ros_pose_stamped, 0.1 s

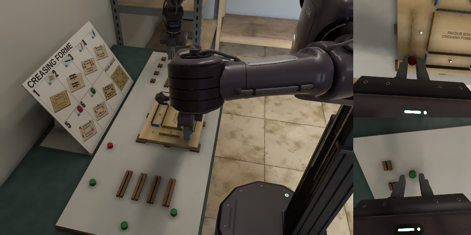R 561 -371 52, 0 0 -100, -100 0 0, 30. L 407 88 51, 0 0 -100, 0 -100 0, 17. Base. Camera 295 738 733, 16 -72 -68, -98 -22 0
right_pose: {position: {x: 0.5608, y: -0.3708, z: 0.0516}, orientation: {x: -0.706, y: 0.709, z: 0.001, w: 0.001}}
right_gripper: {position: 0.0299}
left_pose: {position: {x: 0.4074, y: 0.0876, z: 0.0506}, orientation: {x: 1.000, y: -0.001, z: 0.000, w: 0.001}}
left_gripper: {position: 0.0171}
base: {forward: 0.0000, left: 0.0000, turn_left: 0.000}

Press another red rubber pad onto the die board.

left_pose: {position: {x: 0.4073, y: 0.0874, z: 0.0480}, orientation: {x: 1.000, y: -0.001, z: 0.000, w: 0.001}}
left_gripper: {position: 0.0001}
base: {forward: -0.0001, left: -0.0001, turn_left: 0.000}
